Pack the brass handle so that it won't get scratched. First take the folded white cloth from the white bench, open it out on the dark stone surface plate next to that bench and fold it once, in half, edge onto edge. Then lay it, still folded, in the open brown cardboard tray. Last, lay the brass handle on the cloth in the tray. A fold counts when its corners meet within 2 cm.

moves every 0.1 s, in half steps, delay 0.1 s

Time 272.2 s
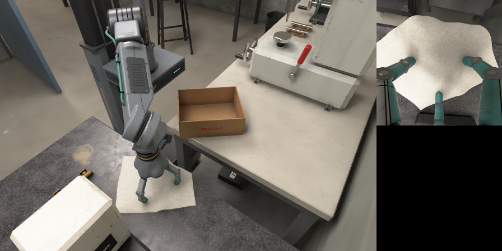C547 R470664344501600499555499416105t500440646i552529646m447530646e455577418

R496516501502458500500
R496518501502458500500m504502501
R494516501502458500500i499498501
R494516501502458500500
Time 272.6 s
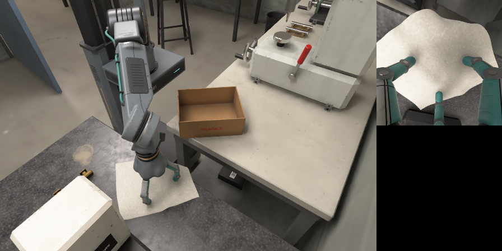C547 R470664344501600499572499431104t500440646i552530646m448530646e454577418

R492518499502458500500i499498501
R492518499502460500500
R492516499502460500500
R492516499502458500500m502501501
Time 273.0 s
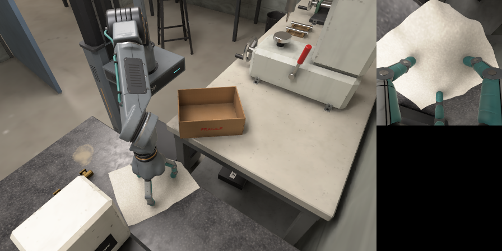C547 R469664344501600499586499448104t500440646i553530647m449530647e454577417

R492518499502458500500i498497500
R492518499502460500500t500501501
R492518501502464500500
R492518501502470500500m502501501
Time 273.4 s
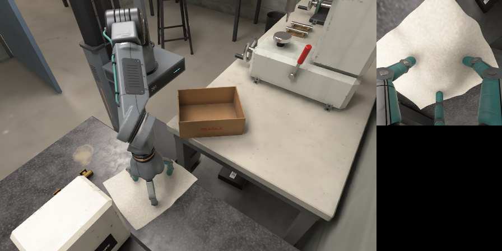C547 R468664343501600499595499468104t500440646i552530647m449530647e453577417

Ri499499501
Rm502501501
hold
Ri500498500
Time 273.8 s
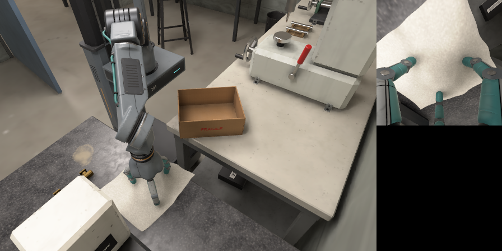C547 R467664343501600499598499480103t500441647i551530647m448530647e453577417

hold
R500518502t500499500m502500500
R508516501
R518516499
R524516498i501499500
R528514500i501501501
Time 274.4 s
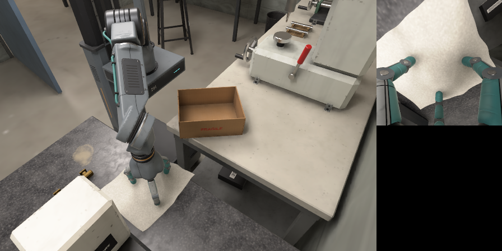C547 R468664343501600499598499480104t500439647i551528646m449529647e453577417

R524514500
Rt500503500i500503501m501502500
hold
Rt500504501
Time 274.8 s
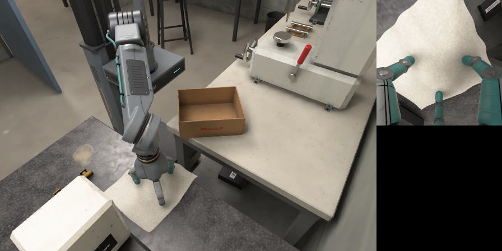C547 R471664343501600500598499481104t500438646i553528647m449529647e455579417

Ri500503501m500502501
Rm500502501
R502492502500500500500t500512500i491497500m509495500
R505476505t500513500i491495500m510494500
R510462513494504503500i491495500
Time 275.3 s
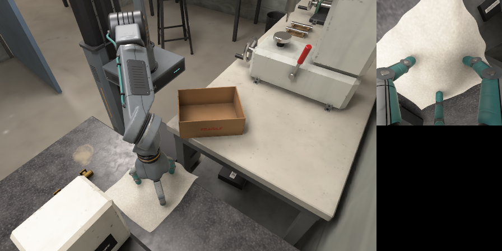C547 R471664343501600500598499481101t500442647i551529647m450529647e455579417

R517454528485512508500i497498500
R525458545476520514500t500495500i497498500m504497500
R533466554469524519500t500510498i480489496m520488496
R536474559465526520500t500504499i496498499m504498499
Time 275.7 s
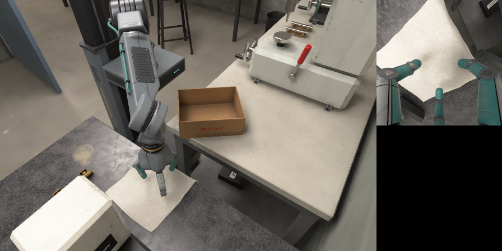C547 R474658346497600494597501476082t500450647i543525647m459524647e457570422

R536480559463528520500t500501500i504502500m494503501
R534486559463528520500i509505501
R533494557463526520500
R533502557461522520500t500499500
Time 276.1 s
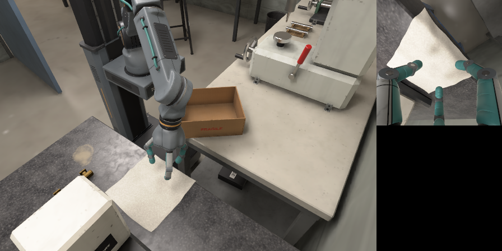C547 R479655355483595475592506460076t500453646i540523646m461522647e464557435

R533510556459520521500
R533518554457518521500
R530524550456516519500
R528530546456514519500
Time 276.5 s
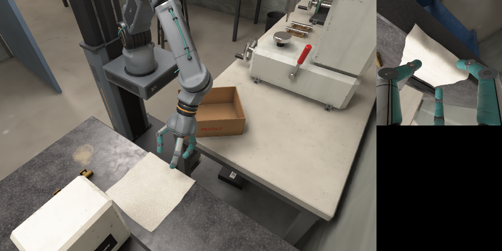C547 R483656364468585458585506448080t500452647i541524646m458523647e472553443

R524534539457510521500
R519538529457508523500
R511542519459506523500
R506544509461504522500
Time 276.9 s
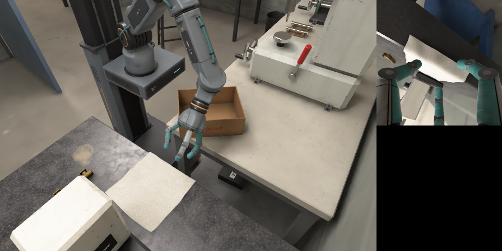C547 R487661370456568442581503442080t500452647i541524646m458524647e483558446

R500540502467500519500
R500532498476500516500
R500520498485498508500
hold
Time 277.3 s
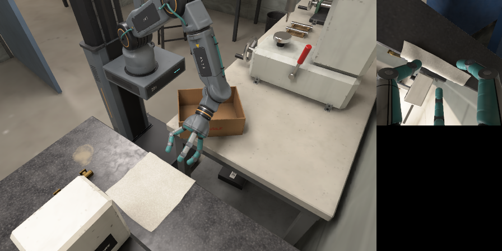C547 R488667370448550431580501440080t500452647i541524646m458524647e492568443

hold
hold
R498498500
hold
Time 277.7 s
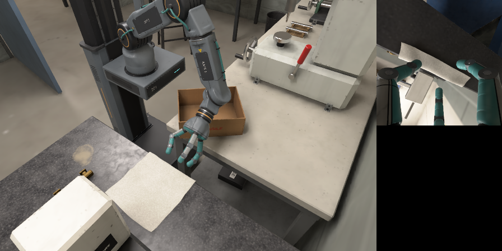C547 R487668370448547429581500441080t500452647i541524646m458524647e494570443

hold
hold
R496500499
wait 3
R498498500t500494500i498499500m503499499
Rt500487500
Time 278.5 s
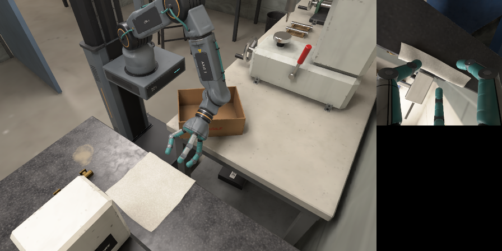C547 R487669370448547429581500441080t500452647i541524646m458524647e494570442

Rt500486500m502499500
Rt500479496
Rt500478495
Rt500482496
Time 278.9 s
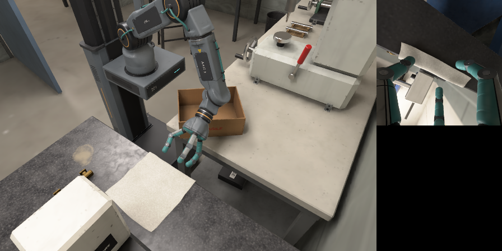C547 R487669370448547429581500441088t500435646i540523646m461523647e494570442

Rt500489497
Rt500492498
Rt500493498
Rt500494499
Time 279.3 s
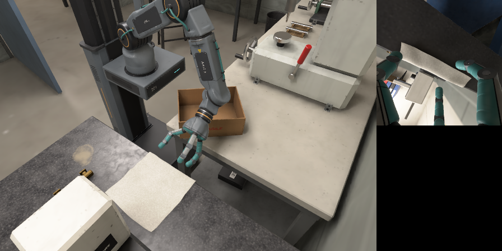C547 R487669370448547429581500441101t500415641i540523646m461522647e494570442

Rt500494498
Rt500494498
Rt500493498
Rt500494498
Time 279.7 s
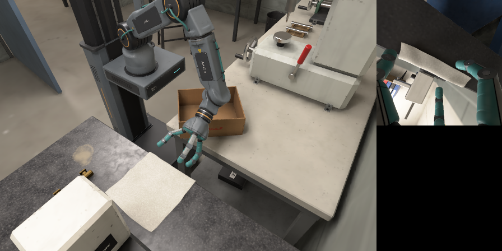C547 R487669370448547429581500441107t500407639i540523646m461522647e494570442

R496500499498504502500t500493497
R493502493496508503500t500492495
R490506487497514505500t500493495
R487508484495516505500t500493495
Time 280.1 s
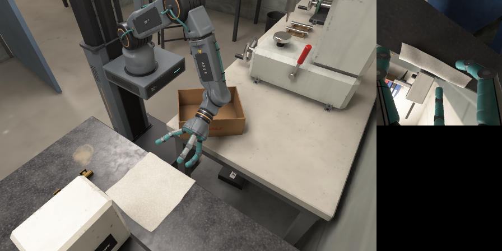C547 R487669370446547430580500439113t500397635i540523646m461522647e494571442

R485508484495518505500
R483508482493518505500t500496497
R480506479495516505500t500496496
R480504475494512503500
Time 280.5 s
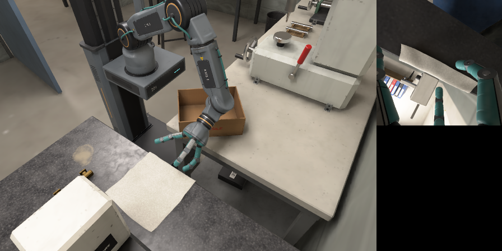C547 R484670367438543434573501432118t500390629i540523646m461522647e495576439

R480496475t500499499
R482484478498504500500t500502502
R488474486t500502502
R493466495t500501500
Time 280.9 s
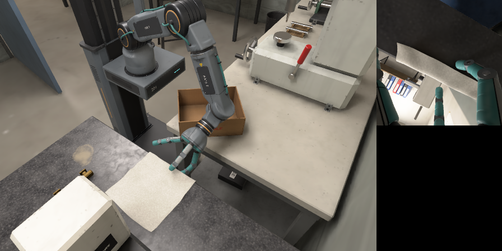C547 R481670363434541437570500428119t500388627i540523646m461522647e494579436

R500464502t500499499
R504466510t500500499
R506472509t500502501
R505482507
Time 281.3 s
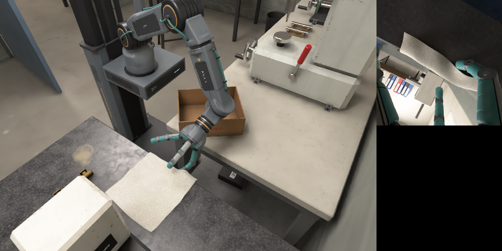C547 R481665363434541437569500428119t500389628i540523646m461522647e492575437

hold
hold
hold
hold
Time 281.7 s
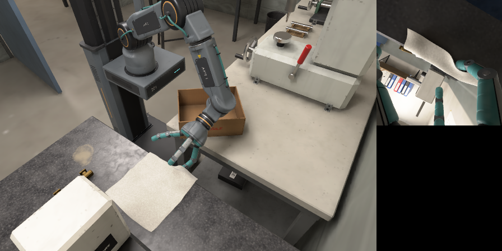C547 R481663363434541437569500428118t500391629i540523646m461522647e492574438

hold
hold
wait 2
Ri490494501m510494501
Ri494496503m507496503
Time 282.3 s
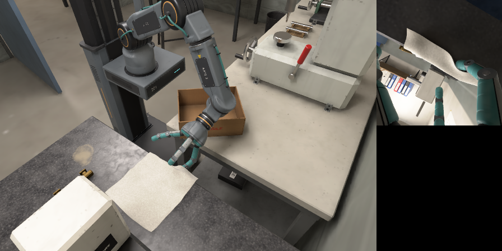C547 R481663363434541437569500428118t500391629i540523646m461522647e492574438

Ri493496502m507496502
Ri492495501m509495501
Ri490494500m511494499
Ri490494499m511494499
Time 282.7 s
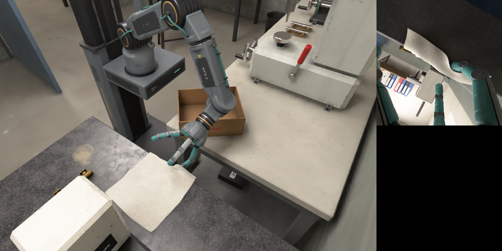C547 R481663363434541437569500428104t500391629i531518649m470517649e492574438

Ri489494499m511494498
Ri489494498m510495498
hold
Rt500499499i492496497
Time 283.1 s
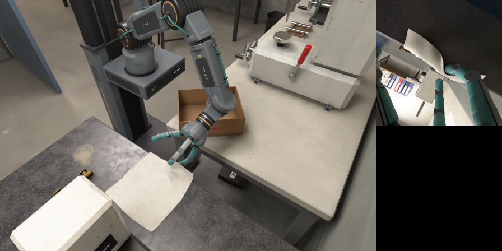C547 R481663363434541437569500428084t500391629i519510648m483510648e492574438

R500498500t500499500i496498499
Ri499499500m500499500
Rt500498499i501500501
Rt500495496
